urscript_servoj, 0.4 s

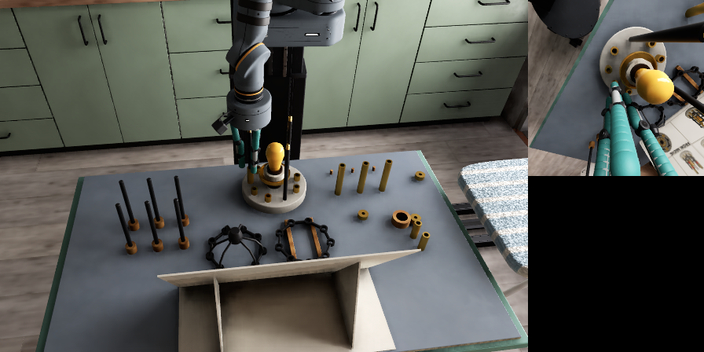R joints -54 89 50 116 -3 17 146, 430 -64 101, 1 0 -100, 9 100 0, 25. Torso joints 877. Base. Camera 1279 -61 863, -72 3 -69, 3 100 1
servoj([-0.9460, 1.5520, 0.8688, 2.0161, -0.0589, 0.2881, 2.5424])
rq_move(204)
set_torso([0.877])
set_base([0.000, 0.000, 0.0000])

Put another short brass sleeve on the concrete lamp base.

servoj([-0.8906, 1.4958, 0.5694, 2.0690, -0.1406, 0.5770, 2.4759])
set_base([0.000, 0.000, 0.0001])
